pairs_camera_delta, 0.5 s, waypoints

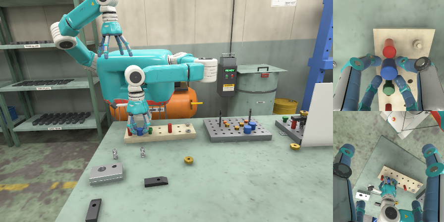R -221 -242 845, 4 93 36, 97 4 -22, 126, tips 0 -73 123, 72 0 123, 0 72 123, -72 0 123. L -106 72 786, 4 93 36, -76 -20 61, 35, tips 0 24 123, 24 0 123, 0 -24 123, -24 0 123. Base. Camera 395, -4 -93 -36

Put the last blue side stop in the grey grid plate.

R: position x=+0 y=+1 z=+0 | L: position x=+0 y=+0 z=+0 grip=-25 thumb thumb_x=+0 thumb_y=-6 thumb_z=+0 index index_x=-10 index_y=+0 index_z=+0 middle middle_x=+0 middle_y=+9 middle_z=+0 ring ring_x=+8 ring_y=+0 ring_z=+0
